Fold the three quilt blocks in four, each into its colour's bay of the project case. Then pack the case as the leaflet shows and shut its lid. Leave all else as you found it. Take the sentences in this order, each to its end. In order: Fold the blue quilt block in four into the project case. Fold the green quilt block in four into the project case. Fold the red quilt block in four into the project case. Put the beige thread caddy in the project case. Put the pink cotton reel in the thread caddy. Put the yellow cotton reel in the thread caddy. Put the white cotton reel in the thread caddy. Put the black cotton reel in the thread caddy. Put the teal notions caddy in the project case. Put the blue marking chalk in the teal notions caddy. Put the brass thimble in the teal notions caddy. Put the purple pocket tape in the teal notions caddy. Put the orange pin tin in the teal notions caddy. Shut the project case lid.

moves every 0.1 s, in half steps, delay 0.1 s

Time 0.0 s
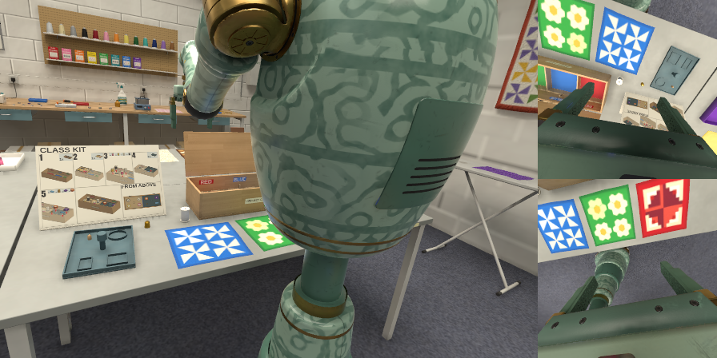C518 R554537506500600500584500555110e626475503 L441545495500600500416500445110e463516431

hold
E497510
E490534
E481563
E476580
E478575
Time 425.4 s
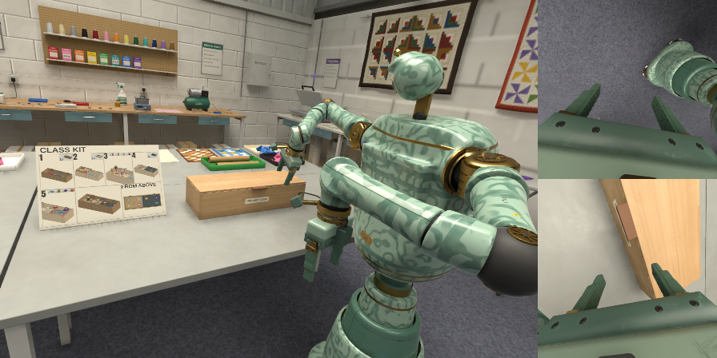C518 R526598555481593532465463586081e569525596 L541600392500600500571500571090e591552339

R556480533472510486500e599412490
R560482535472510486503e605434488
R561482540472512486500e605450485
R558482539473510487500e597468484
R549486533477508489500
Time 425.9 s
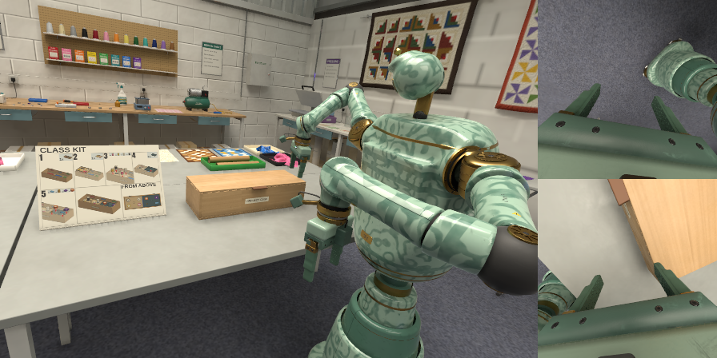C518 R541593564495599509470490595089e595504593 L541599392500600500571500571090e591552339

R535490524484506492500
R518496514
R506498505499500498504
R500500500
R500500500502500499497
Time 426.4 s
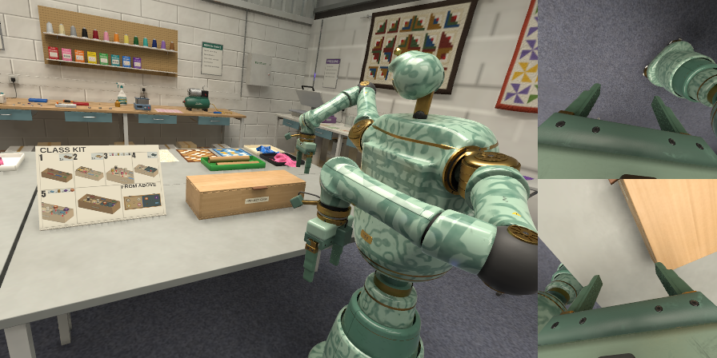C518 R547592569499600499473501596093e607502591 L541600392500600500571500571090e591552339

hold
hold
hold
hold
hold
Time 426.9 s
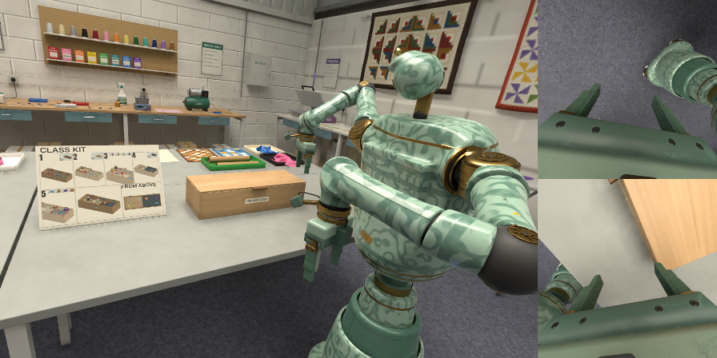C518 R547592569499600500473500596090e606501591 L541599392500600500571500571090e591552339

hold
hold
hold
hold
hold
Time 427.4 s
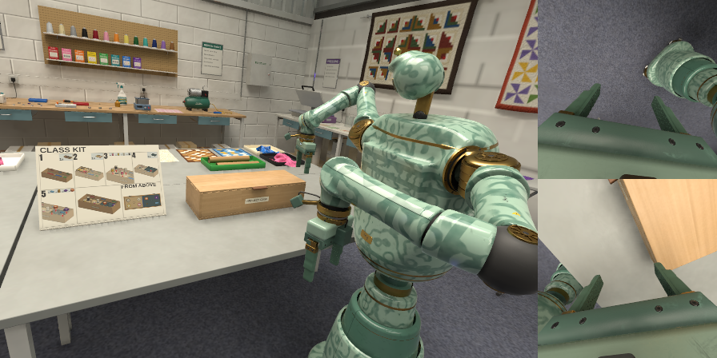C518 R547592569499600500473500596090e606501591 L541599392500600500571500571090e591552339

done
